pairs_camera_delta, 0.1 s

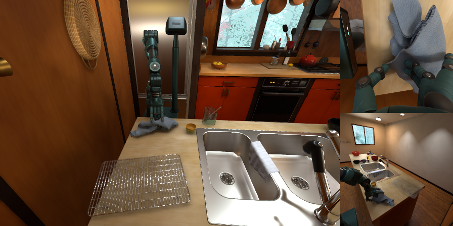R -90 30 1067, 2 95 30, 8 30 -95, 36, tips 0 -28 144, 35 102 129, 12 26 147, -12 26 147, -35 102 129. Camera 1552, 0 -85 -52

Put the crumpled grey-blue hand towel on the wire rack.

position x=+0 y=+11 z=+7 rotation rx=+0.1 ry=+0.0 rz=+0.1 grip=+1 thumb thumb_x=+0 thumb_y=-1 thumb_z=+0 index index_x=+0 index_y=+0 index_z=+0 middle middle_x=+0 middle_y=+0 middle_z=+0 ring ring_x=+0 ring_y=-1 ring_z=+0 little little_x=+0 little_y=+0 little_z=+0
